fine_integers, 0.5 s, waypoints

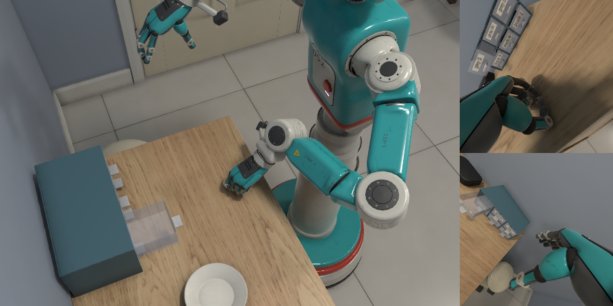R 415 14 297, 0 0 -100, 100 0 0, 63, tips 10 -8 81, 14 69 82, 3 70 83, -8 70 80, -19 69 68. L 332 129 -1, 0 0 -100, -100 0 0, 12, tips 11 -15 72, 11 -46 72, 4 -29 49, -7 -26 44, -14 -26 40. Camera 555 582 842, -23 -52 -82, -92 40 0
41536,1429,29722,22212,22212,-47,6340,982,-761,8133,1394,6941,8211,259,6984,8273,-830,7005,8029,-1858,6864,6762,33153,12934,-61,-22175,22233,44,1202,1054,-1545,7197,1104,-4611,7246,419,-2862,4939,-700,-2632,4381,-1428,-2570,3976

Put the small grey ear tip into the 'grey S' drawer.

41544,1412,29713,22213,22212,-50,6340,982,-761,8133,1394,6941,8211,259,6984,8273,-830,7005,8029,-1858,6864,6762,33159,12960,-159,-22175,22227,41,516,1153,-2054,7190,1108,-4208,7320,469,-2861,4885,-706,-2634,4324,-1389,-2620,3965
